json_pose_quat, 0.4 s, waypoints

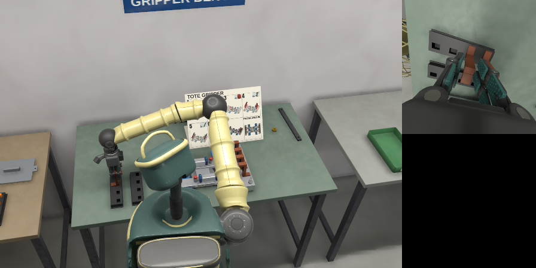R 509 276 110, 1 -1 -100, 100 10 0, 32. Base. Camera -804 13 1568, 73 -8 -68, -9 -100 2
{"arm": {"position": [0.509, 0.276, 0.110], "rotation": [0.004, 0.672, 0.741, -0.001], "gripper": 0.032}, "base": [0.000, 0.000, 0.000]}

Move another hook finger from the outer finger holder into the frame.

{"arm": {"position": [0.509, 0.275, 0.097], "rotation": [0.004, 0.671, 0.741, 0.000], "gripper": 0.033}}
